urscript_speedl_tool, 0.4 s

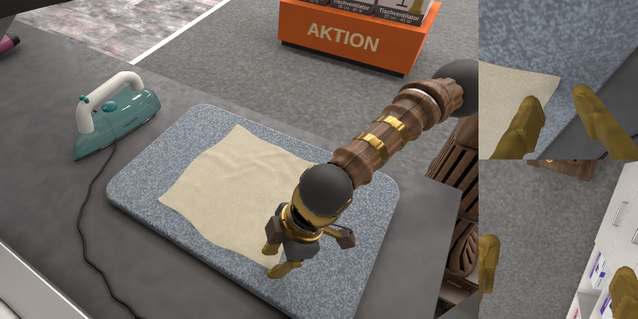R 478 380 898, 0 100 0, -54 0 -84, 100. L 45 559 251, -29 96 -5, 15 0 -99, 28. Camera 1532, -2 75 66, 100 3 0

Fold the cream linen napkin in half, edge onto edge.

speedl(in_tool([0.000, 0.000, 0.000, 0.00, 0.00, 0.00]), a=5) # right
rq_move(0) # right
speedl(in_tool([0.010, -0.006, 0.022, -0.01, 0.01, -0.02]), a=5) # left
rq_move(183) # left
